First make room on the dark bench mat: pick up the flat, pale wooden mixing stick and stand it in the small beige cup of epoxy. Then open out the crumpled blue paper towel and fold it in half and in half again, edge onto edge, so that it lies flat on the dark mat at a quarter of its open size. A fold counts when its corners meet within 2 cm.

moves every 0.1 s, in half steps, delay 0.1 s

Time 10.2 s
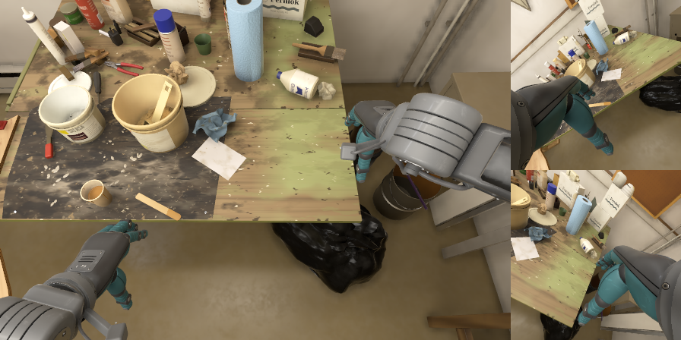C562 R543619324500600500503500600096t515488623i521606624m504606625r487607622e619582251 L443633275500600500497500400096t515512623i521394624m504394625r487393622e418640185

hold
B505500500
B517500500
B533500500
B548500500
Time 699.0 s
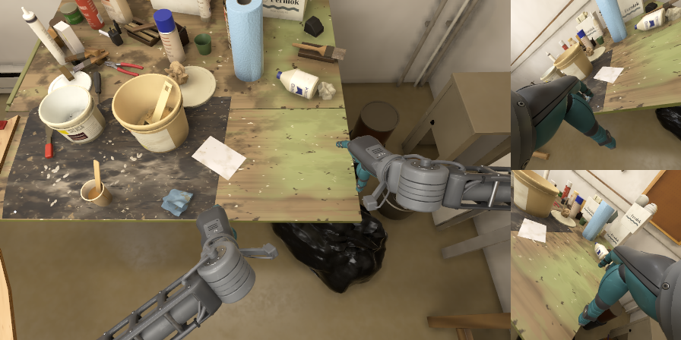C562 R552662337493598520469479593072t515487623i515606624m506543574r490540566e653617289 L476672301498600509540509409068t519509624i516394623m506456575r490460570e415631216

hold
hold
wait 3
L483500514497504500500t500491502i499508502
L464500528494508499500t500485502i499517502
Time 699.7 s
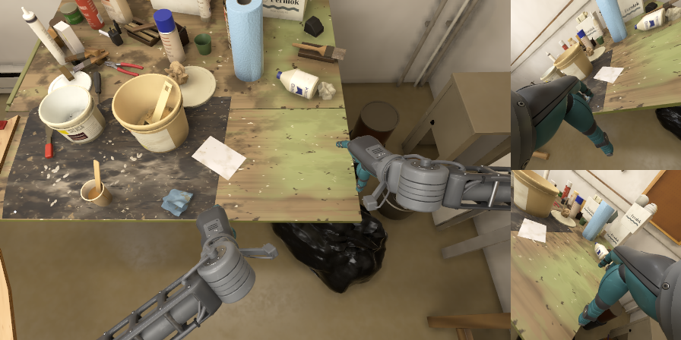C562 R552662337493598520469479593072t515487623i515606624m506543574r490540566e653617289 L476672301498600509540509409072t515513623i516394623m506457574r490460566e415631216

L445500543490512497500t500486501i500517501
L437500549489516499500i500512500
L432500553488516497500t500495500i500511500
L431500554488516497500t500499498i500513500
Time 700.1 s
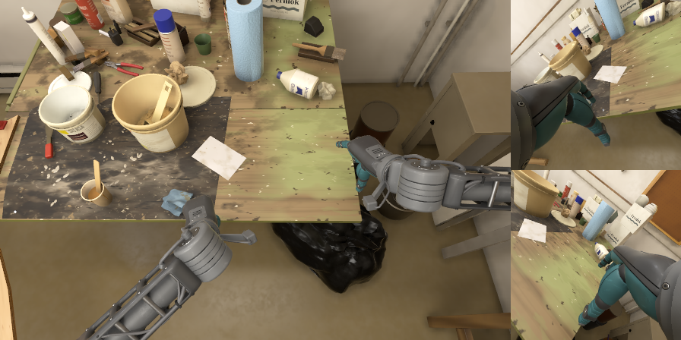C562 R552662337493598520469479593072t515487623i515606624m506543574r490540566e653617289 L466672308499600503533503406048t515498626i515413625m506457574r490460566e414628214

L431500554488516497500t500498498i500512500
L433502554489516499500t500491500i500512500
L440508550485512497500t500488500i500512500
L448516543479508496500t500489500i500512500
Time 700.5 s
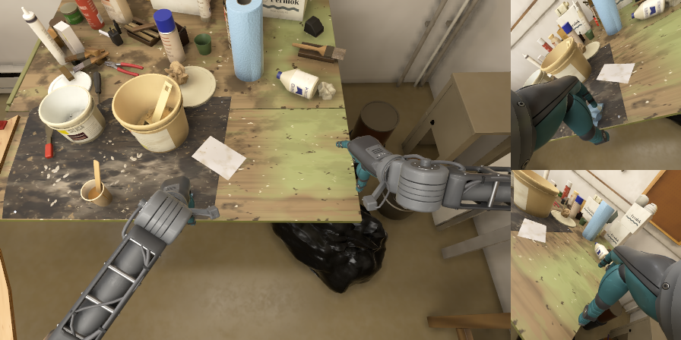C562 R552662337493598520469479593072t515487623i515606624m506543574r490540566e653617289 L451672320501600493521493402032t515490625i515429626m506457574r490460566e415629219

L455524537472504494500t500490500i500506500e521522560
L463532531467502493500t500489500i500504500
L471532528468500495500t500489500
L477528523472500497500t500491500
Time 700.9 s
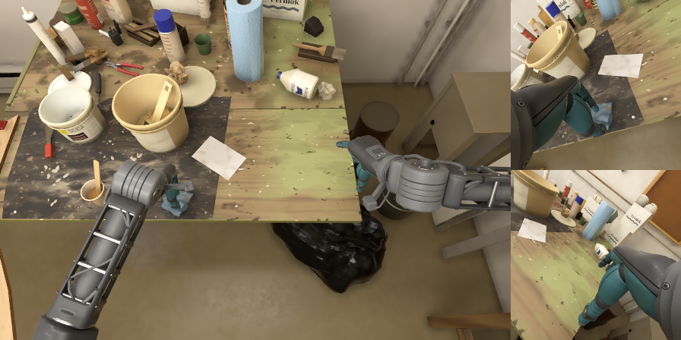C562 R552662337493598520469479593072t515487623i515606624m506543574r490540566e653617289 L443677326505596473517472405014t515477625i515438626m506457574r490460566e420634231

L485516514483500498500t500496499i501506498m500500499r500500499
Lt500496500i500500499m500499500
Lt501495499i501504499
L500502500t501489497i502509497m500500497r500500497
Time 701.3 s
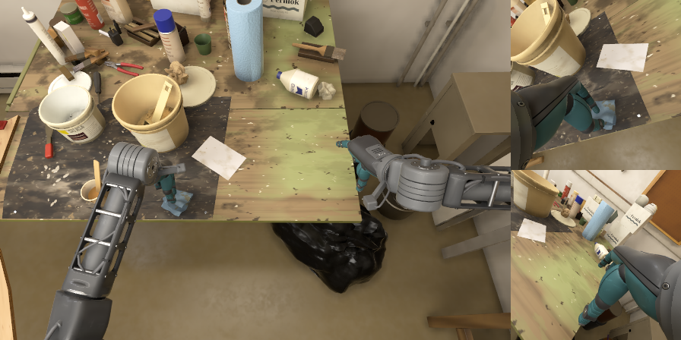C562 R552662337493598520469479593072t515487623i515606624m506543574r490540566e653617289 L441680329507593463517462409006t515470624i516442624m506457574r490460566e423635236

L500508500498500501500t502483494i503516494
L500516500497500500500t499502501i499494502m500500501r500500501
L500526500494500499500m500500502
L500532503493500498500m500500502
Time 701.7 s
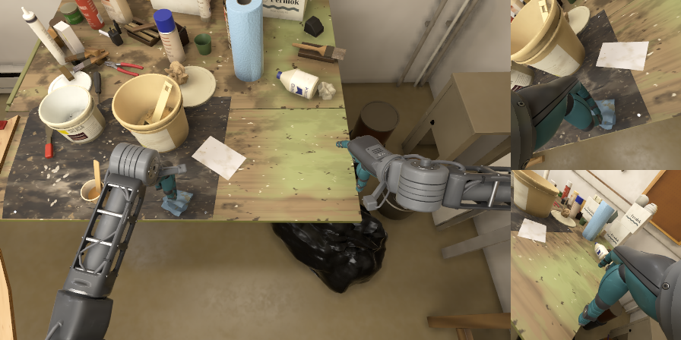C562 R552662337493598520469479593072t515487623i515606624m506543574r490540566e653617289 L441681329507592462517462409000t516461622i518448623m506456572r490460564e423635236

L500532503494500499500m500500501
L500530503497500500500
L500526500
L500524497
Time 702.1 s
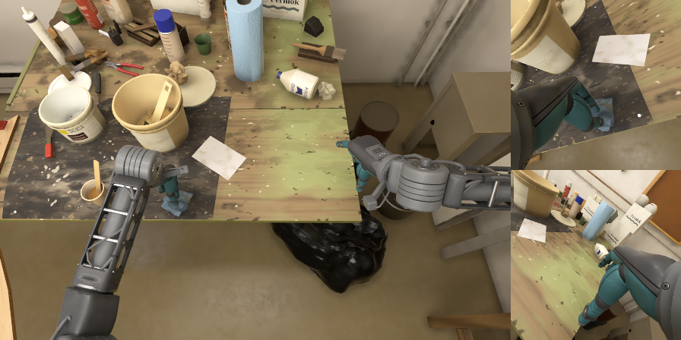C562 R552662337493598520469479593072t515487623i515606624m506543574r490540566e653617289 L441688329507591459516458411005t515467624i516439626m506456574r490460566e425638238

L499516493
L499510488
L499504486
L501504482i499500500
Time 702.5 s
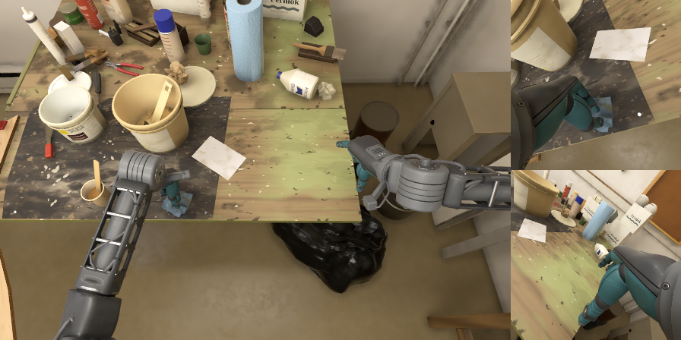C562 R552662337493598520469479593072t515487623i515606624m506543574r490540566e653617289 L441691328507591459516458411004t515467624i516439626m506456574r490460566e425638237

L501502479
L500502477i499499500
L498502478i499498500
L500502480
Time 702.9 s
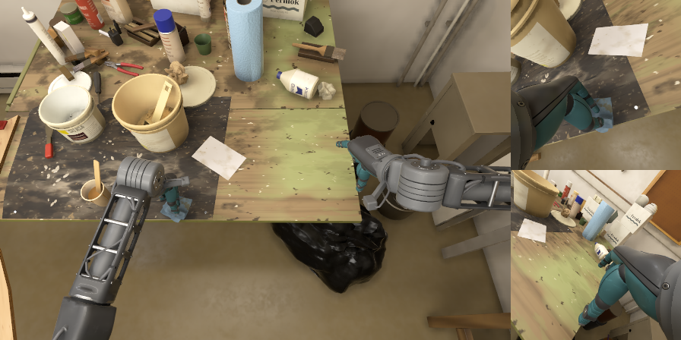C562 R552662337493598520469479593072t515487623i515606624m506543574r490540566e653617289 L440691324507591459516458411004t515468624i516440625m506456574r490460566e423638233

L500502480i499497500
L501502482
L501500484
L500502487
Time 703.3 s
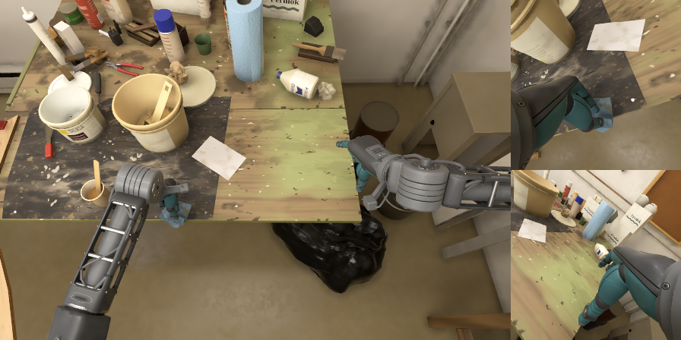C562 R552662337493598520469479593072t515487623i515606624m506543574r490540566e653617289 L440691320507591459516458411004t515468624i516439625m506456574r490460566e421637230

L501502492i499497501
hold
hold
L499502498
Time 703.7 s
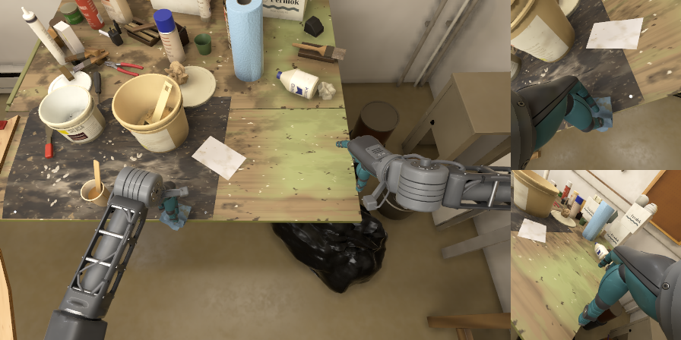C562 R552662337493598520469479593072t515487623i515606624m506543574r490540566e653617289 L440691319507591459516458410005t515468624i515439626m506456574r490460566e420636228

hold
hold
hold
hold
hold
hold
hold
hold
hold
hold
hold
hold
hold
Li499498501
hold
hold
hold
hold
Li499498500
hold
hold
hold
hold
hold
hold
Li499497500
hold
hold
hold
hold
hold
hold
hold
hold
hold
hold
hold
Li499497501
hold
hold
hold
hold
hold
hold
hold
hold
hold
hold
Li499497501
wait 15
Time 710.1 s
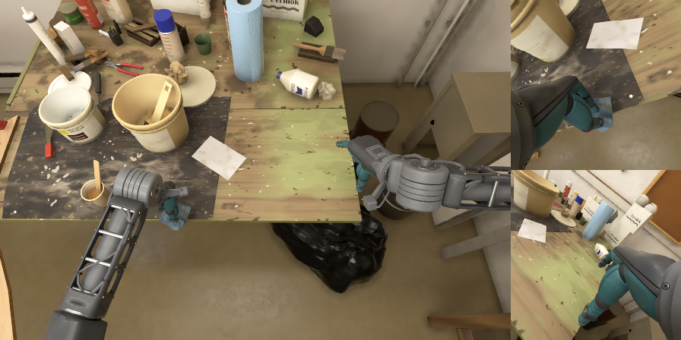C562 R552662337493598520469479593072t515487623i515606624m506543574r490540566e653617289 L440691319507591459516458411005t515468624i515439626m506456574r490460566e420636228

hold
L502502499499494498500
L502502499499486498500
L502502499500474500500
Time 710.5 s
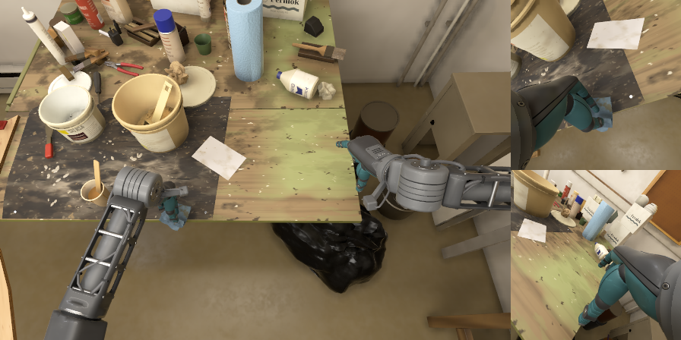C562 R552662337493598520469479593072t515487623i515606624m506543574r490540566e653617289 L440691319509591459518458411005t515468624i515439626m506456574r490460566e420636228

L502502499500468500500
L502502499500464500500
L502502499498468501500
L502506496498478501500
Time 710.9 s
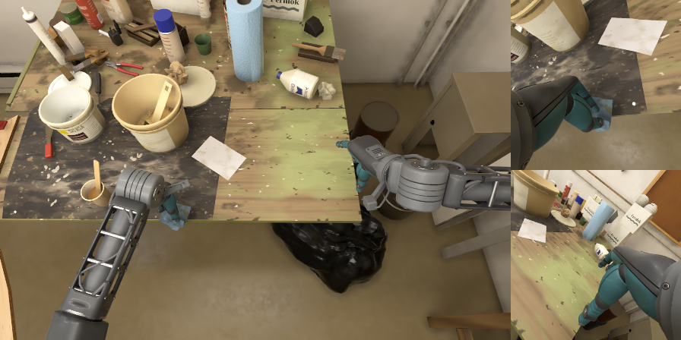C562 R552662337493598520469479593072t515487623i515606624m506543574r490540566e653617289 L441691319517591462537458417005t515468624i515439626m506456574r490460566e420637228

L502508496500488500500
L501508492503496500500
L503508488508498504500i499496500
L505508486515500509500
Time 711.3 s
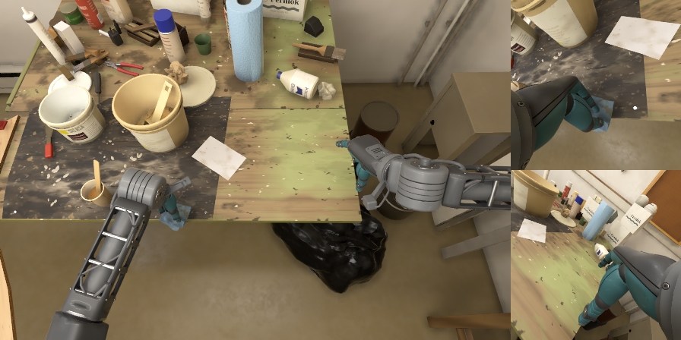C562 R552662337493598520469479593072t515487623i515606624m506543574r490540566e653617289 L441691318519592466544461419004t515468624i516440625m506456574r490460566e420636226

L506508488521500514500
L504508489525500516500
L506508488527500515500
L506508488527500515500
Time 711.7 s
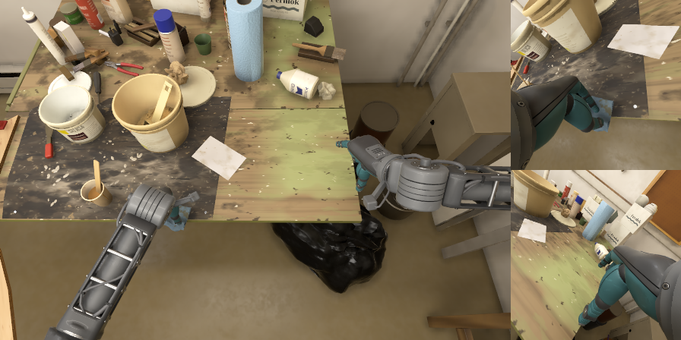C562 R552662337493598520469479593072t515487623i515606624m506543574r490540566e653617289 L441692317511597479546477415005t515468624i516439625m506456574r490460566e417634221

L504508489527500515500t500498500
L505510491527500515500t501494498i500502499m500500499r500500499
L505510491527500515500t501490497i501507498m500500497r500500497
L505510491527500515500t501490497i501508498
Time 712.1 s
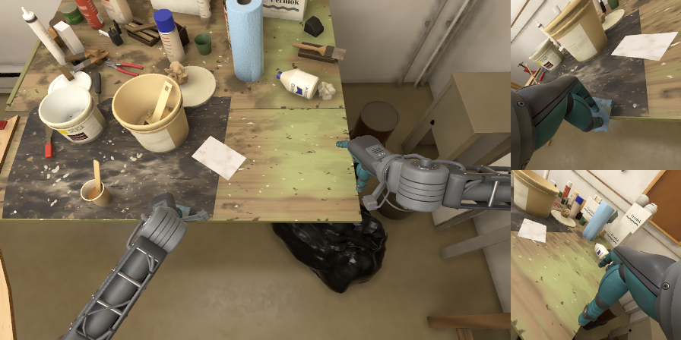C562 R552662337493598520469479593072t515487623i515606624m506543574r490540566e653617289 L442693316501600498548498412002t515465624i516439624m506456574r490460565e415631214

L505510491527500515500t501490497i502510497m500500497r500500497
L505510491529500515500t501493498m500500497r500500497
L507510489529500515500t501496499i501505499m500500497
L507512489527502515500t501499500i500501500m500500497r500500497e499496488
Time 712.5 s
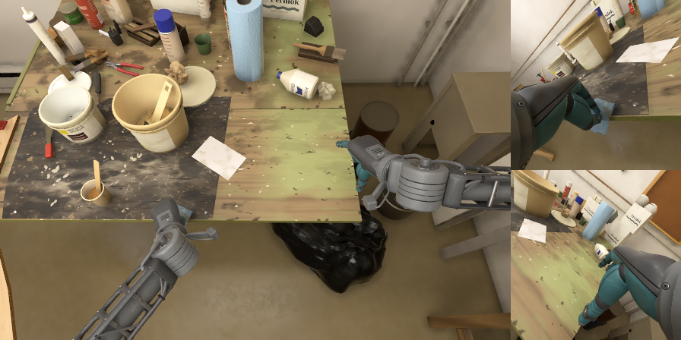C562 R552662337493598520469479593072t515487623i515606624m506543574r490540566e653617289 L442693316489597520547523415000t515458622i517446623m506456569r490460561e414629208

L507512492527502515500t500501501i499499501m500500497
L505514494525500513500t500503502i499499501m500500497r500499498
L505516494525500513500t500504501i499497501m500500499r500498500
L504516495523500513500t500504501m500500501r500499501
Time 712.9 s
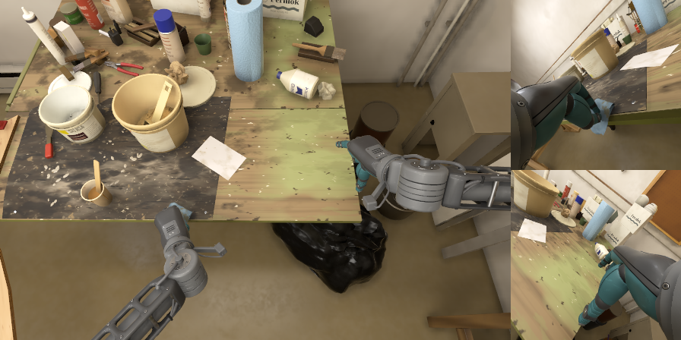C562 R552662337493598520469479593072t515487623i515606624m506543574r490540566e653617289 L442693315481592535544540420000t515457622i516445624m506456566r490459558e414629207

L504518495523500513500m500501502r500500503
L505518496523500513500t500505502m500501503r500501503
L505518496523500513500m500500503r500501503
L503518498521500511500i499497501m500500503
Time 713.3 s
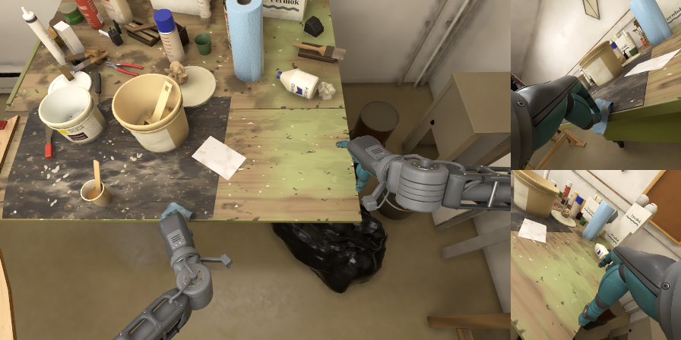C562 R552662337493598520469479593072t515487623i515606624m506543574r490540566e653617289 L442694315473582550539557427000t515457622i516444624m506457569r490459561e415632205

L502518499521500511500r500500502
L502518499517500509500m500500502
L501518502513500507500
L500514503508500504500t501508503i500499501r500500501
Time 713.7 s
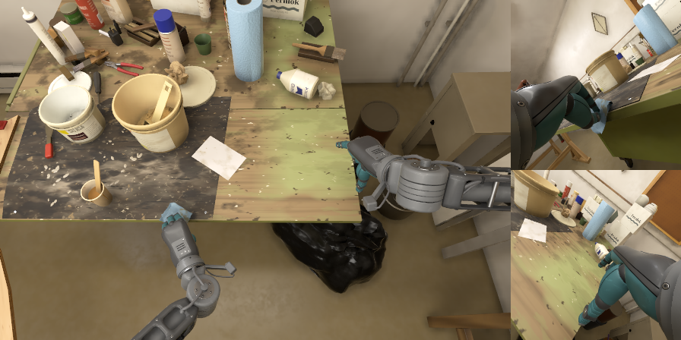C562 R552662337493598520469479593072t515487623i515606624m506543574r490540566e653617289 L443695314467573561535569436000t514455621i516442624m507456572r490459564e416637205

hold
L499512506
hold
Lm500500501
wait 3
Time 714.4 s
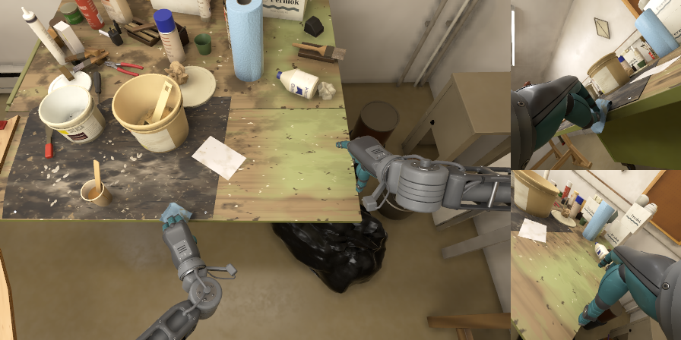C562 R552662337493598520469479593072t515487623i515606624m506543574r490540566e653617289 L443695314466570563534571438000t514455621i516442625m507456573r490459564e417638204

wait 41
L498510507493500498500
L498510507488500494500
L497508510483500491500
L497506510481500489500
L496506508479500489500
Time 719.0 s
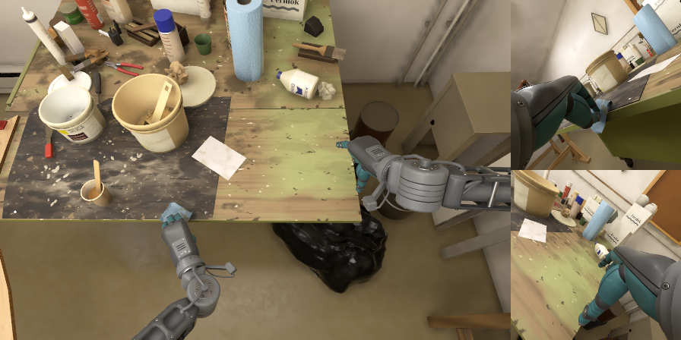C562 R552662337493598520469479593072t515487623i515606624m506543574r490540566e653617289 L443694314468575559535567434000t514455621i516442625m507456573r490459564e416636205

L496508508477500487500
L496506508477500487500
L497508510476500486500
L497508510476500486500
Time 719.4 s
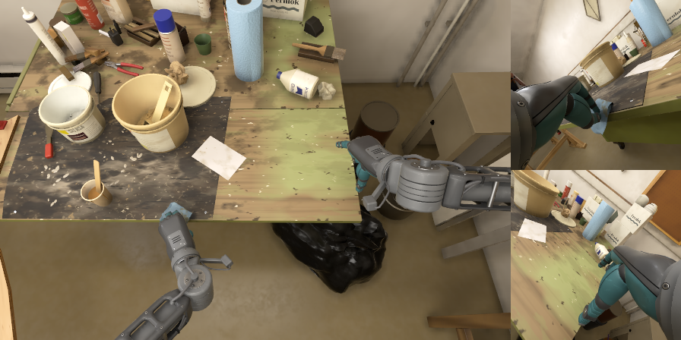C562 R552662337493598520469479593072t515487623i515606624m506543574r490540566e653617289 L442694315475585546540552425000t514457622i516443625m507456573r490459564e414631205

L497508510476500486500t501506502
L497506510476500488500
L497506510475500487500
L499506511475500487500
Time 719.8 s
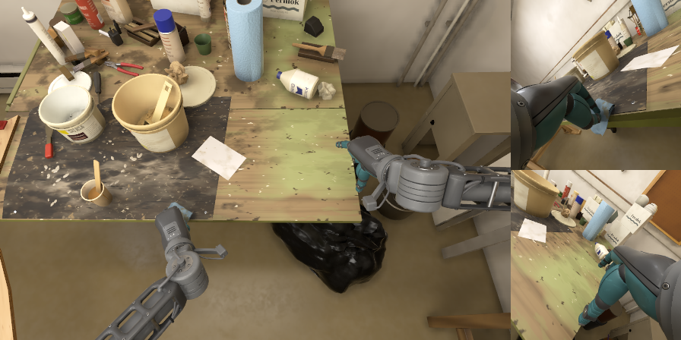C562 R552662337493598520469479593072t515487623i515606624m506543574r490540566e653617289 L442693315482592534544539419000t514458623i516445624m507456573r490459564e414629206

L497506512475498484500
L497506512475498484500
L497506512473500485500
L498504514473500485500
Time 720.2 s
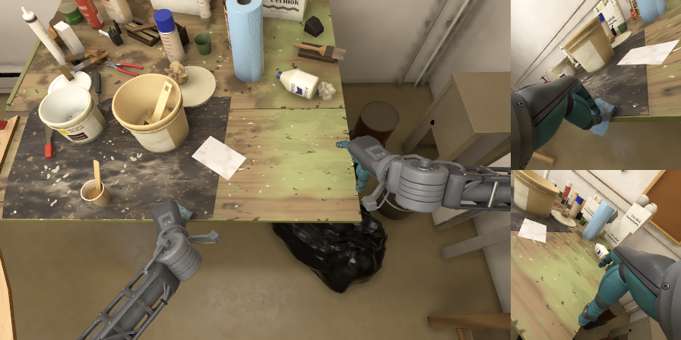C562 R552662337493598520469479593072t515487623i515606624m506543574r490540566e653617289 L442693317491598516547518414000t514461623i517447624m507456573r490459564e414630210

L498504514475500484500
L498504514476500486500
L498502514476500486500
L499502516476500486500e510512535
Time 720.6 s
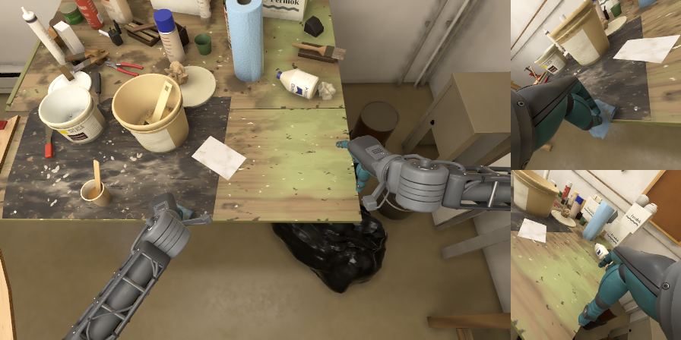C562 R552662337493598520469479593072t515487623i515606624m506543574r490540566e653617289 L441693318499600500548501412000t513464624i517446624m507456573r490459564e415631214

L498502517476500486500t501499500
L498500514479500489500
L500500513481500489500t500505500i499493501m500500501r500501502
L500500513485500491500t500505500i499492501
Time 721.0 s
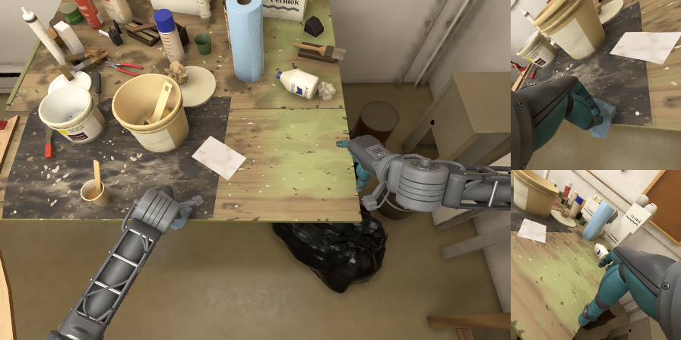C562 R552662337493598520469479593072t515487623i515606624m506543574r490540566e653616289 L441692321508598485547483414000t515463624i516445624m507456573r490459564e417634221

L498502514487500493500i499492501r500500501
L498502514488500494500i498492502
L500502513488500494500
L500502510491500495500i498492502
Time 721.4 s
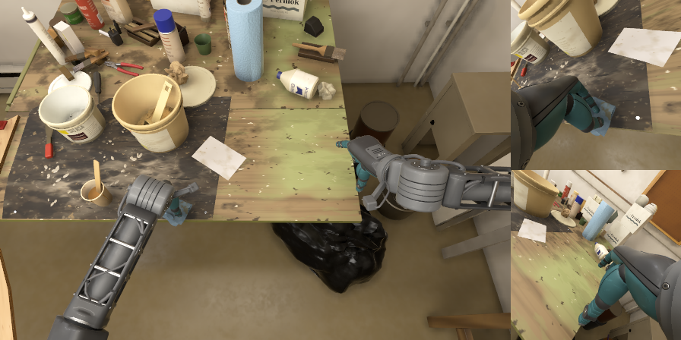C562 R552662337493598520469479593072t515487623i515606624m506543574r490540566e653616289 L441692323514596475546471416004t515468624i516441624m507456574r490460566e420637227

L501502507492502496500
L501502504495502496500i499492502
hold
L501504502
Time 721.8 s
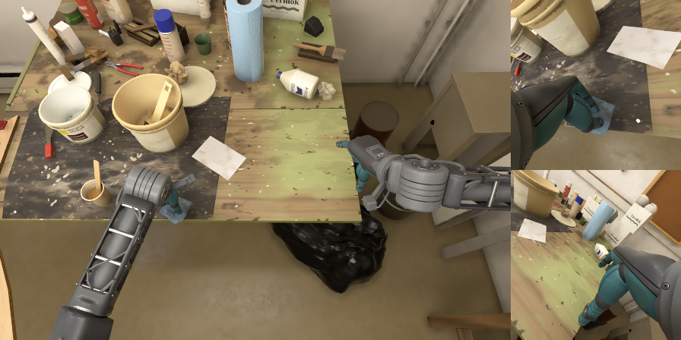C562 R552662337493598520469479593072t515487623i515606624m506543574r490540566e653617289 L441691324516594470544466417004t515468624i516439625m507456574r490460566e421637230

Li499493502
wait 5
Li499492501
hold
hold
hold
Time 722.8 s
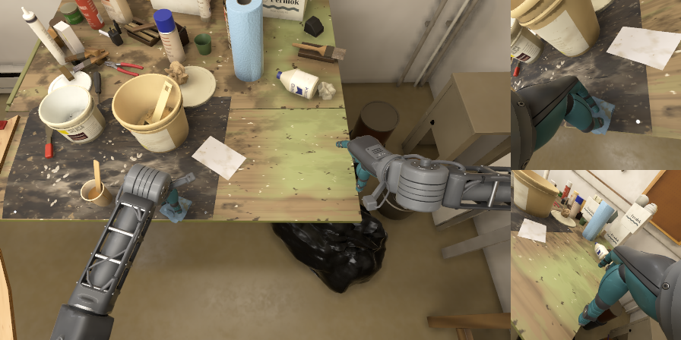C562 R552662337493598520469479593072t515487623i515606624m506543574r490540566e653617289 L441691325516594470544466417005t515468624i515439625m507456574r490460566e421637230

hold
Li498492501
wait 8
Li499492502
hold
hold
hold
Li498493502
hold
hold
hold
hold
hold
Li499492501
hold
hold
L500506503
L499506508i499492500
L498506514
L499506518
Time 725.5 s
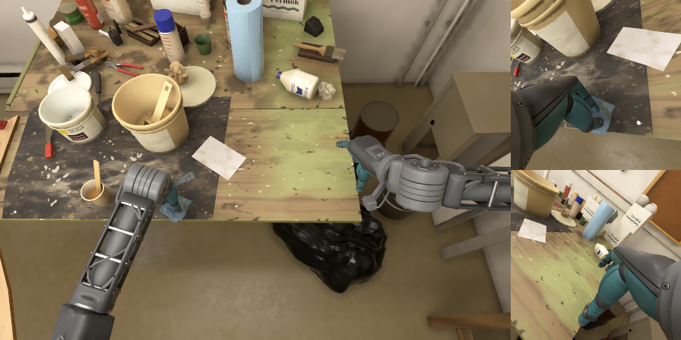C562 R552662337493598520469479593072t515487623i515606624m506543574r490540566e653617289 L440691325516594470544466417005t515468624i515439625m507456574r490460566e422638231

L500504520i498492502
L500504520
L500504520
L499506521
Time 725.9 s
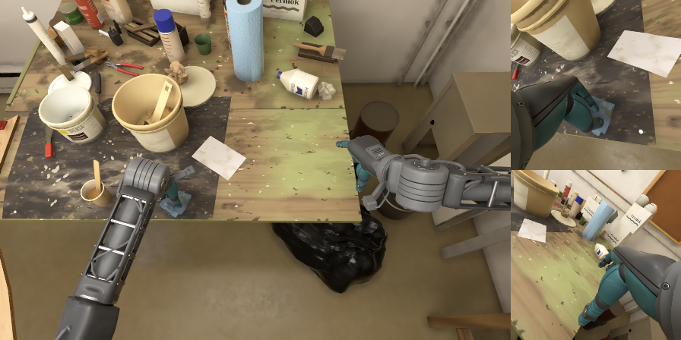C562 R552662337493598520469479593072t515487623i515606624m506543574r490540566e653617289 L440691329516594470544466417005t515468624i515438625m507456574r490460566e424639234

L499506521
L500506520
L501506517
L501506514i499493502
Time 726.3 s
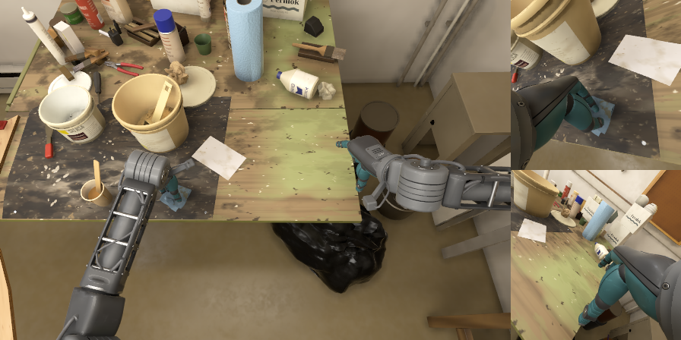C562 R552662337493598520469479593072t515487623i515606624m506543574r490540566e653617289 L440691334516594470544466417005t515468624i515438625m507456574r490460566e426640238

hold
hold
hold
L502506499
Li499493501
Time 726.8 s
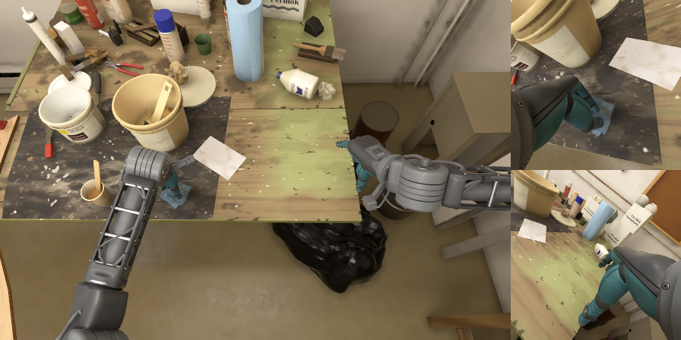C562 R552662337493598520469479593072t515487623i515606624m506543574r490540566e653617289 L440691336516594470544466417005t515468624i515438626m507456574r490460566e427640240

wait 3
Li499494502
hold
L502502499
L502498499
L502492499
L500486500i499495500
L500480500
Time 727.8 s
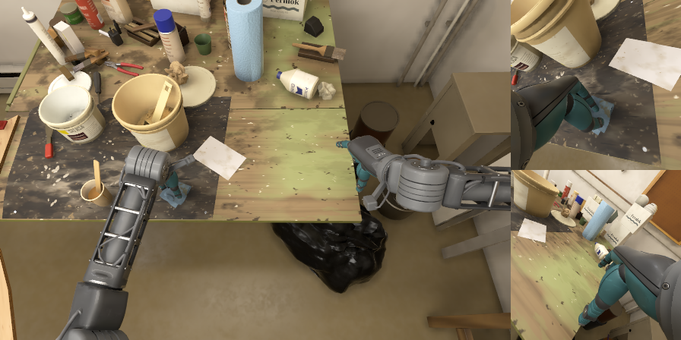C562 R552662337493598520469479593072t515487623i515606624m506543574r490540566e653617289 L440690335516594470544466417007t515468624i515435627m507456574r490460566e427640240

L500476500i500501499
L500474500i501504499
L502474499t500504500i500501499
L508470494504502502500
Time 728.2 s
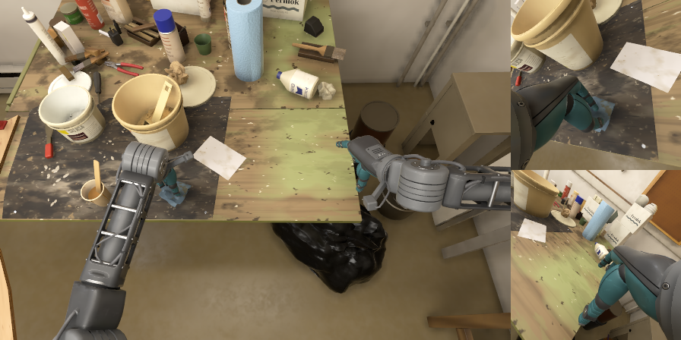C562 R552662337493598520469479593072t515487623i515606624m506543574r490540566e653617289 L440686335516594470544466417007t515468624i515435626m507456574r490460566e426638240

L517466489508504504500t500506500i500496500
L531460478512508506500t500506500i500495500
L543454471516512508500t500505500i500495500
L550450466519514508500t500507500i500493500
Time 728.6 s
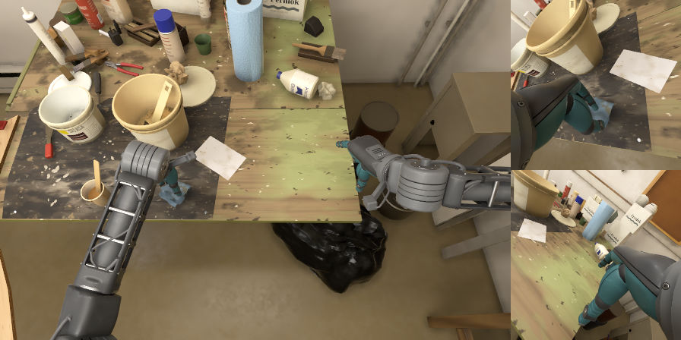C562 R552662337493598520469479593072t515487623i515606624m506543574r490540566e653617289 L444678333512596475542473414015t515475624i515432626m507456574r490460566e423636235

L550452466519514508500t500505500i500495500
L556460464522516508500t500507500i500493500
L565470462522516508500e480480462
L574478458523518507500t500506500i500494500
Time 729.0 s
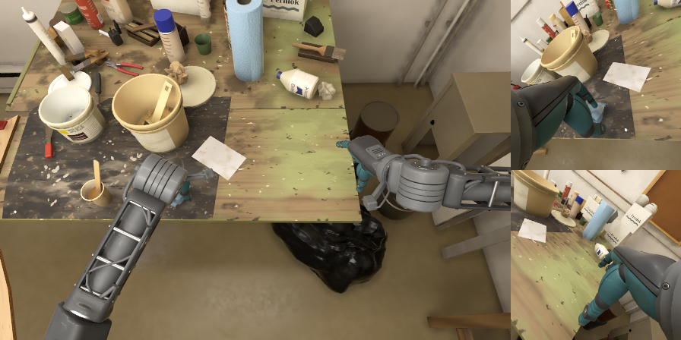C562 R552662337493598520469479593072t515487623i515606624m506543574r490540566e653617289 L453670327505599487535486407025t515481624i515426626m507456574r490460566e420633229

L578482457525518506500i500496500
L581486457525518506500t500506500i500494500
L579486459525518506500
L570488463522516506500t500504500
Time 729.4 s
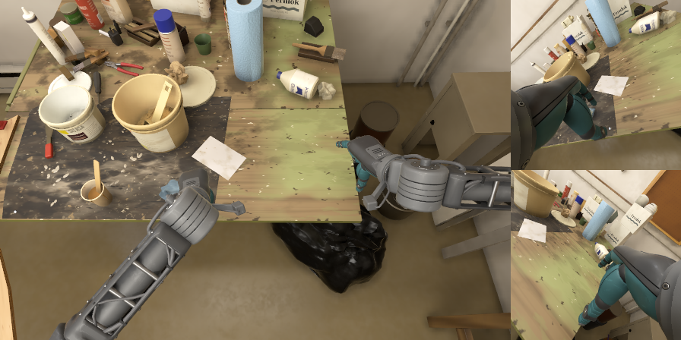C562 R552662337493598520469479593072t515487623i515606624m506543574r490540566e653616289 L468666319499600504524504403034t515487624i515419626m507456574r490460566e417631222

L555490470518512504500
L529494482511508501500
L511498494
hold
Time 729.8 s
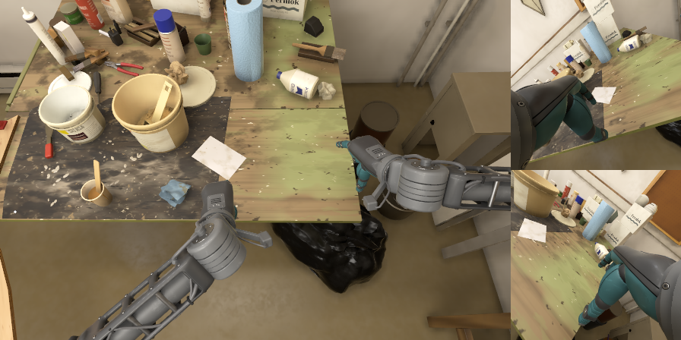C562 R552662337493598520469479593072t515487623i515606624m506543574r490540566e653616289 L479664313497598518514518403039t514491624i515416626m507456574r490460566e416630219

hold
L500500500
hold
hold
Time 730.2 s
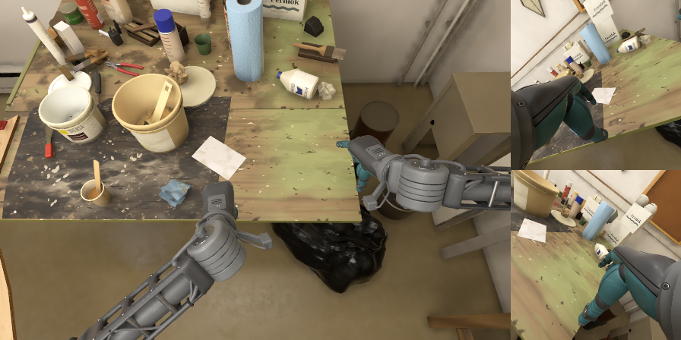C562 R552662337493598520469479593072t515487623i515606624m506543574r490540566e653616289 L479664313498598517514518403039t514491624i515416626m507456574r490460566e416631219

hold
hold
hold
hold
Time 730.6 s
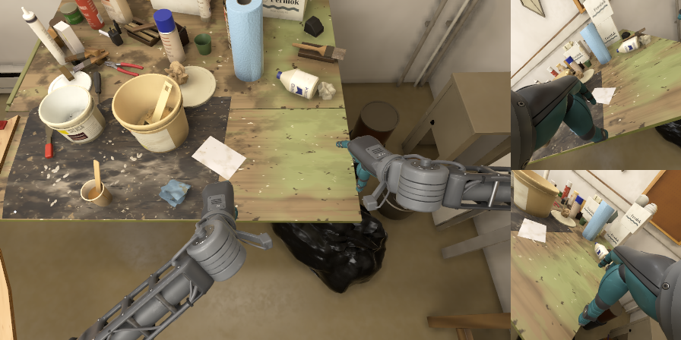C562 R552662337493598520469479593072t515487623i515606624m506543574r490540566e653616289 L479664313498598517514518403039t514491624i515416626m507456574r490460566e416631219

hold
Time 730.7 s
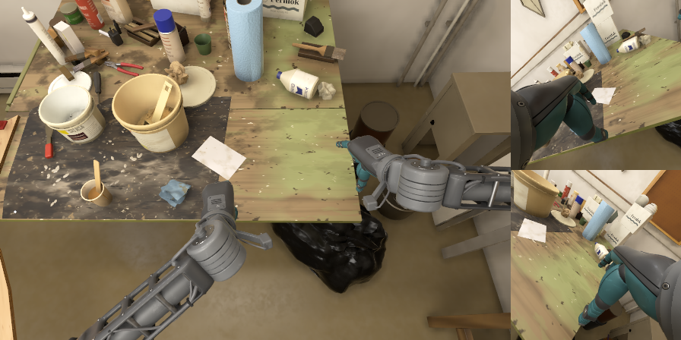C562 R552662337493598520469479593072t515487623i515606624m506543574r490540566e653616289 L479664313498598517514518403039t514491624i515416626m507456574r490460566e416631219

hold
hold
hold
hold
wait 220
done
